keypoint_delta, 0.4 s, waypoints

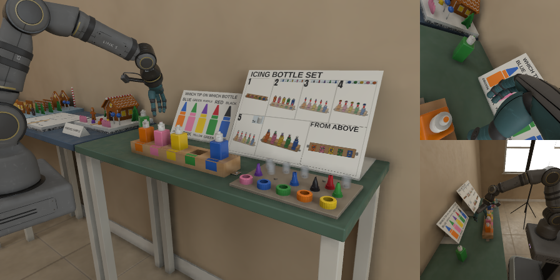R -191 191 1056, 0 100 0, 18 0 98, 57, tips 13 4 105, 17 74 105, 3 74 105. Base. Camera 329, -1 28 96, 100 4 0

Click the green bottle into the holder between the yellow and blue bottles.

R413502639531499507467499495t500500500i500500500m500500500 B500500500
